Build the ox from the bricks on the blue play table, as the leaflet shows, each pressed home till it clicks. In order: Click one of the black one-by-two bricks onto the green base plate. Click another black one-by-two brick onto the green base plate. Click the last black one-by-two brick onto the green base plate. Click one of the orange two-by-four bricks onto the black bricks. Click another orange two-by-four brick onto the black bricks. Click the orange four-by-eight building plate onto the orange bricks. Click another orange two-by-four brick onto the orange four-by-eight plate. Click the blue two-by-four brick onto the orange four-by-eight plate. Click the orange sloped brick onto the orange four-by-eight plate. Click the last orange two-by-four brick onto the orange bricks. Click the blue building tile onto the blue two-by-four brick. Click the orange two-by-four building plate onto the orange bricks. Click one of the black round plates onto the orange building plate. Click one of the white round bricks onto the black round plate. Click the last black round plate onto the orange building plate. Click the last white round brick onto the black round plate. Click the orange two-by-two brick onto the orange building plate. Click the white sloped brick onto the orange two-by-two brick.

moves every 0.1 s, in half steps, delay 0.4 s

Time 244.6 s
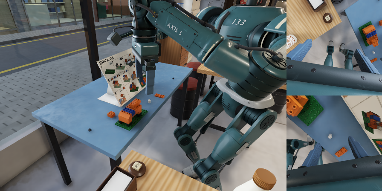C530 R505613483501600498455502589070e540547551 L499560368500600500478500598110e558537329

R541508582499536498503
R540506583500536500500
R538506584502536499500
R541506588502536499500
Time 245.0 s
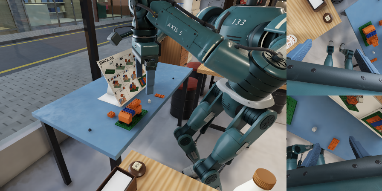C530 R513614498501600498476502597074e552542559 L499560368500600500478500598110e558537329

R542508589500536500503e577458514
R543508588500536500500
R541506585500536500500
R541504585500538500500
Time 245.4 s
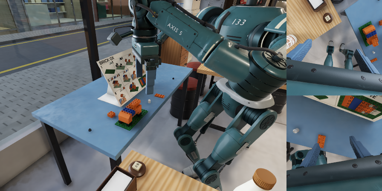C530 R522616518501600498506502600077e572531567 L499560368500600500478500598110e558537329

R538506584500538500503e556472497
R537506586500536500500
R532508584502536499500
R525508584502536499500
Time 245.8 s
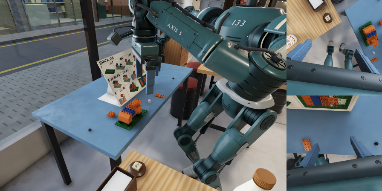C530 R530617534500600498529502596080e583524568 L499560368500600500478500598110e557537329

R512508584500536500500
R490510584500536500500
R467512581500536500504e479524506
R450514579502534499500
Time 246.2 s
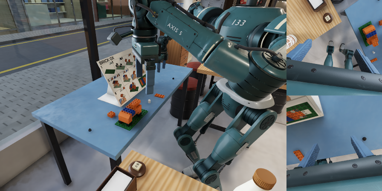C530 R538619554500600498557502582083e595518567 L499560368500600500478500598110e557537329

R444512577503534500500
R444512577501534502497
R445512576500534500500
R444514577500534500500
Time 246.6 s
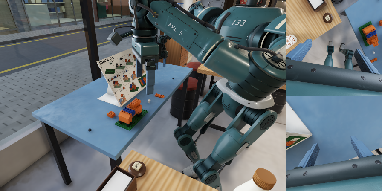C530 R535621572499600498576502565087e591522568 L499560368500600500478500598110e557537329

R442514576501534502500
R451512567503530500500
R461510554502524499500
R472508539502516499500
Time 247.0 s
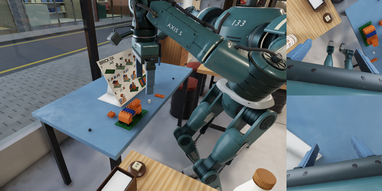C530 R523623588499600498590502544084e579529568 L499560368500600500478500598110e557537329

R483506526501510502500
R493502513501506502500
hold
hold
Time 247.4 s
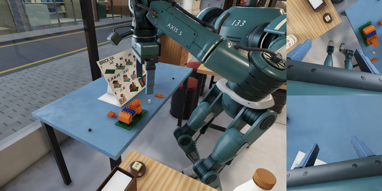C530 R514626600498600498596502526084e569535567 L499560368500600500478500598110e557537329

R498500501
hold
hold
hold
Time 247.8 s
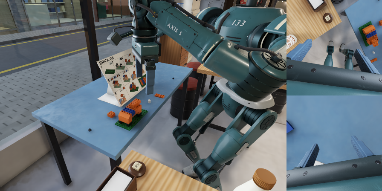C530 R512626603498600499598502521084e565537565 L499560368500600500478500598110e557537329

B499496504
B497490510
B495483518
R501502502 B494477524
B493472530
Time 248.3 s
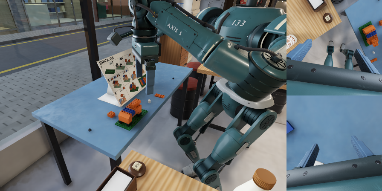C530 R511626603498600499598502522084e564538566 L500560368500600500478500598110e558537330

B492468534
B491465537
B491464537
B491465536
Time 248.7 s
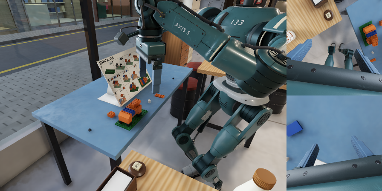C530 R502626605498600499596502527084e559537569 L504560370500600500473500596110e563537333

B492468534
B492472531
B494477525
B495483518
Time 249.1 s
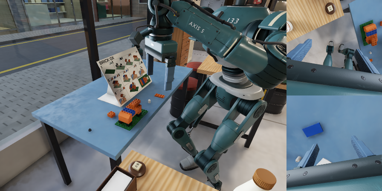C530 R485626607498600499593502537084e546537578 L511560374499600500463500593110e574537343

B497490511
hold
hold
hold
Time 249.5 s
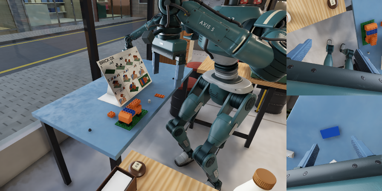C530 R471626608498600498589502545084e533538584 L517560377499600500455500589110e582537353

hold
hold
R501510502
R501520502
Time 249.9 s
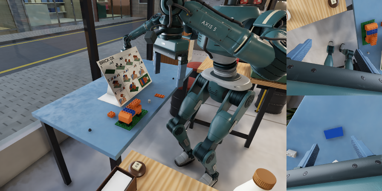C530 R469626607498600498589502546084e531537585 L518560377500600500454500589110e584537355

R501532502
R501538504
R502532503
R501522502
R501510502
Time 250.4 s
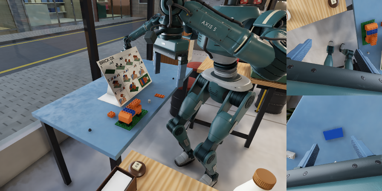C530 R469630608498600498589502546084e529539583 L518560377500600500454500589110e584537355

hold
hold
hold
R497506500500500500503
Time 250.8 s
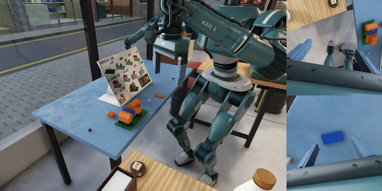C530 R470635608498600498589502546084e527542582 L518560377500600500454500589110e584537355

R496512498500500500493
R495522497
R496528498
R496530498
R497526500
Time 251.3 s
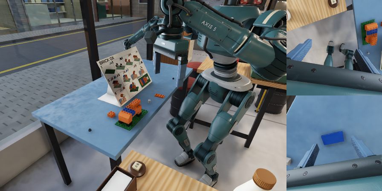C530 R469636608498600498589502546085e526543581 L518560377500600500454500589110e584537355

R500518500
R500512500
hold
hold
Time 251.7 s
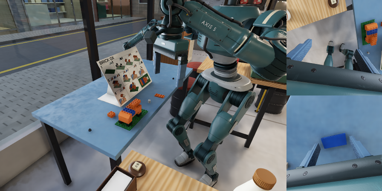C530 R469641608498600498589502546077e524547578 L518560377500600500454500589110e584537355

hold
hold
hold
R500500497
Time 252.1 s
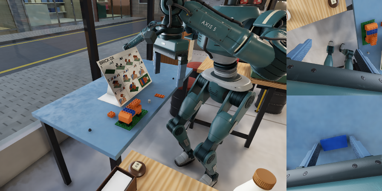C530 R469644608498600498589502546077e523550577 L518560377500600500454500589110e584537355

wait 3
R500500500500500500460
R500500500500500500460
R500500500500500500460
R500500500500500500460
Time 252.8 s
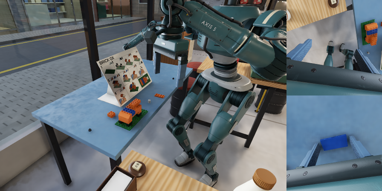C530 R469644608498600498589502546077e523549577 L518560377500600500454500589110e584537355

R500502500500500500490
R500500500500500500490
R500500500500500500490
hold
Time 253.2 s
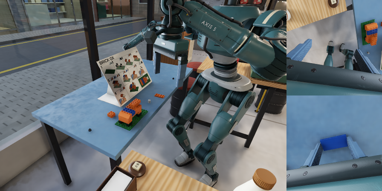C530 R469644608498600498589502546063e523549577 L518560377500600500454500589110e584537355

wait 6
R500492500
R502478499
R500460500
R500448500
R500446500
R500452500
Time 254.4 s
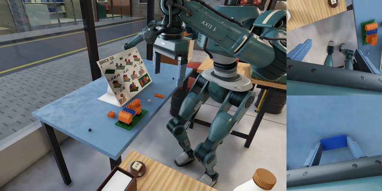C530 R469642607498600499589502546063e524547578 L518560377500600500454500589110e584537355

R500466500
R497478500
R500488500
R500496500
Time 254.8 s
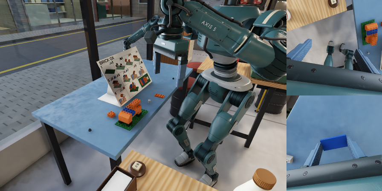C530 R469632607498600499589502546063e527541582 L518560377500600500454500589110e584537355

hold
hold
hold
B501504496
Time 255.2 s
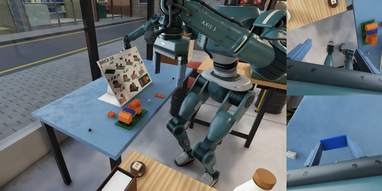C530 R469628607498600499589502546063e529539584 L518560377500600500454500589110e584537355

B503510489
B506518481
B508524474
B510529468
B511532464
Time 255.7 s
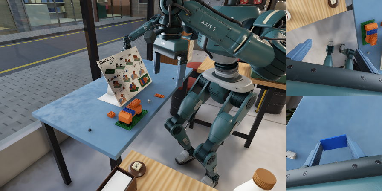C530 R470628608498600498589502545063e530539583 L518560377500600500454500589110e584537354

B512534462
B512534462
B511533463
B510530466
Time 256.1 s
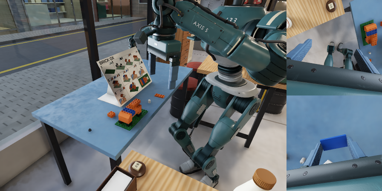C530 R485628608498600499593502536063e543539578 L511560374500600500463500593110e574537344

B509525471
B507520477
B504513485
B502506493
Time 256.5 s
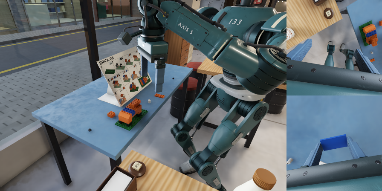C530 R502628606498600499596502526063e557539570 L503560370500600500473500596110e563537335

hold
hold
hold
hold
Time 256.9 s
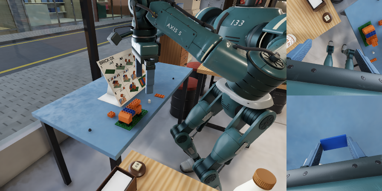C530 R510628604498600499598502521063e562539566 L499560369500600500478500598110e557537331

hold
hold
R509498488500496500500
R520494474500490500500
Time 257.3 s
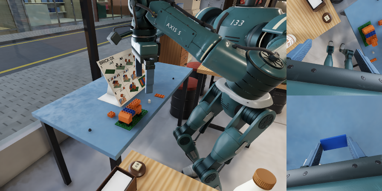C530 R510628605498600499598502521063e562539566 L499560370500600500478500598110e557537331

R532490457500482500500
R544488443500476500500
R553486431500470500500
R558482424499468498500
R559482423497468500500
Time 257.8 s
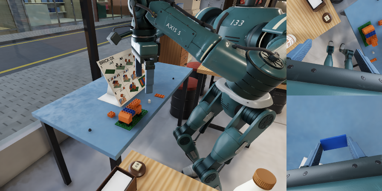C530 R513627601498600499596502526063e569534568 L499560369500600500478500598110e557537331

R558484424497468500500
R561486425499466498500e553466497
R559486423499466498500
R556486423500466500500
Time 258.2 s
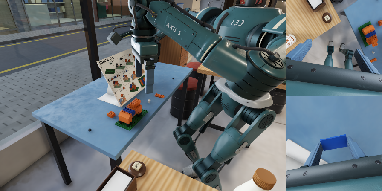C530 R524624587498600499589502546063e582524570 L499560369500600500478500598110e557537331

R548486422500466500500
R524488420499466498500
R498490420499464498500
R476492420499464498500
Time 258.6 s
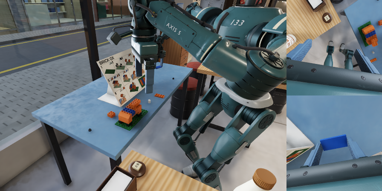C530 R535621573499600499577502564063e590519569 L499560369500600500478500598110e557537331

R466490420500464500500e472526507
R461488421500462500500
R460488420498462501500
R462494418499464498500
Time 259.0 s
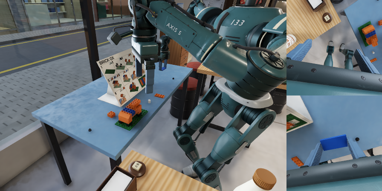C530 R540619556499600499558502582063e593514568 L499560369500600500478500598110e557537331

R464498419500464500500
R464496419500464500500
R464494419498462501500
R464492419498462501500
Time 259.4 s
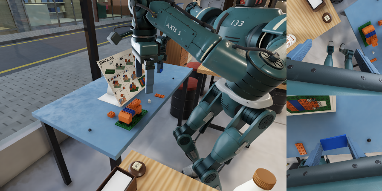C530 R532616537500600498531502595063e583522569 L499560369500600500478500598110e557537331

R464492419500464500500
R463492420500464500500
R461494421500464500500
R461494421500464500500
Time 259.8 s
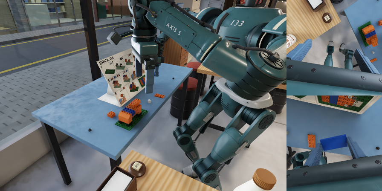C530 R525615522500600498507502600063e573529569 L499560369500600500478500598110e557537331

R462494418500464500500e424540458
R463494417500462500500
R462492416500462500500
R463494414500464500500
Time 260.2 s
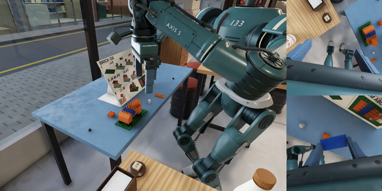C530 R516613503501600498477502597063e555543563 L499560369500600500478500598110e557537331

R462494416498468501500
R463494414498472501500
R463496414500476500500
R461500414500478500500
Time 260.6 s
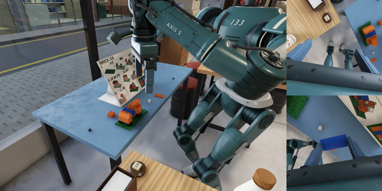C530 R508612486502600499452502588063e539550551 L499560369500600500478500598110e557537331

R459504415498478501500
R458504414498478501500
R458502414500478500500
R455500410501478502500
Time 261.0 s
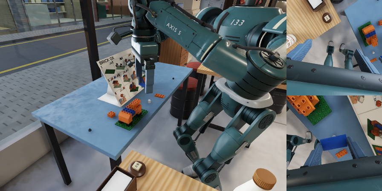C530 R501611468502600499435502576063e526556535 L499560369500600500478500598110e557537331

R455502410500478503500
R457506412498478501500
R462516418498480501500
R474534444498488501500
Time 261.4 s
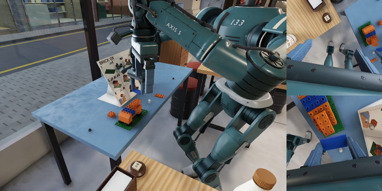C530 R492612450503600499424502565063e518558517 L499560369500600500478500598110e557537331

R487550474498494501500
R496548495
R500534500
R500518500
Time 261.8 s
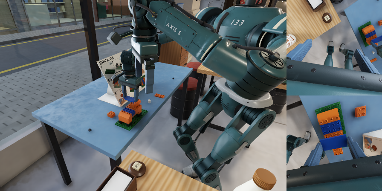C530 R483614432502600500415502552063e514558499 L499560369500600500478500598110e557537331

hold
hold
hold
R500502500
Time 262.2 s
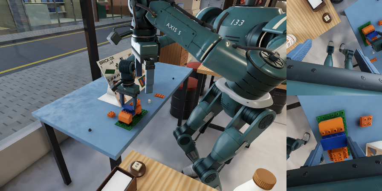C530 R482623430502600499414502551063e515562497 L499560369500600500478500598110e557537331

R500504500
R500506500
R500506500
R500506500
R500506500
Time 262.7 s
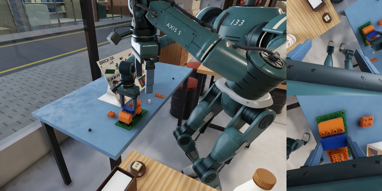C530 R482623430502600499414502551063e515562497 L499560369500600500478500598110e557537331

hold
R500502500
hold
hold
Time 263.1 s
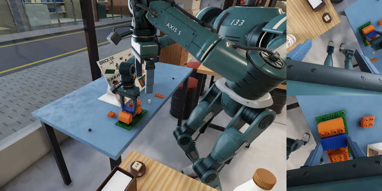C530 R482625430502600499414502551063e515562497 L499560369500600500478500598110e557537331

R500502500
hold
hold
R502502499
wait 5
R499504498
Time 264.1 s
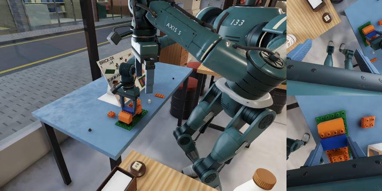C530 R482625430502600499414502551063e515563497 L499560369500600500478500598110e557537331

R499506498
R499508498
R499510498
R500512500
R500514500
R500518500
R500520500
R498522501
